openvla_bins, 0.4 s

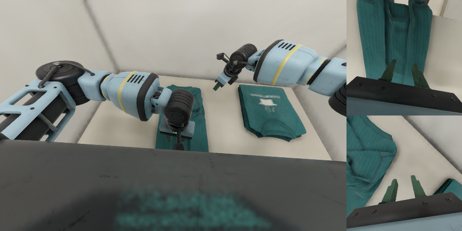R 247 -163 636, -8 28 96, 71 -66 25, 36. L 10 100 474, -4 60 80, -98 -18 9, 43. Base. Camera 1371, 0 -53 -85

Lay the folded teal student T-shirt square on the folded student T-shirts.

123 127 132 130 122 127 90 122 111 139 124 116 97 99 128 128 128
